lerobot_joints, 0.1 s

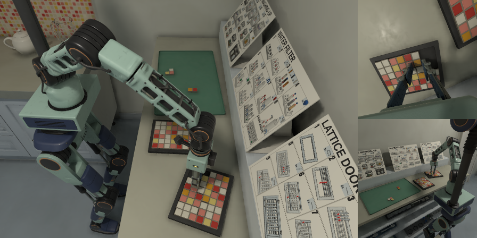R joints 39 51 21 83 -22 50 5, 556 -245 48, 0 0 -100, 27 96 0, 30. Torso joints 403. Base. Camera 515 -697 835, -4 69 -73, 100 7 1
{"j1.pos": 38.7, "j2.pos": 51.4, "j3.pos": 21.4, "j4.pos": 82.5, "j5.pos": -22.0, "j6.pos": 49.9, "j7.pos": 5.0, "grip.pos": 22, "t1.pos": 402.9, "forward.pos": 0.0, "left.pos": 0.0, "turn_left.pos": 0.0}

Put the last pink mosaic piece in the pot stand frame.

{"j1.pos": 38.7, "j2.pos": 50.6, "j3.pos": 21.6, "j4.pos": 82.6, "j5.pos": -21.7, "j6.pos": 50.6, "j7.pos": 4.9, "grip.pos": 22, "t1.pos": 402.9, "forward.pos": -0.1, "left.pos": -0.2, "turn_left.pos": 0.0}
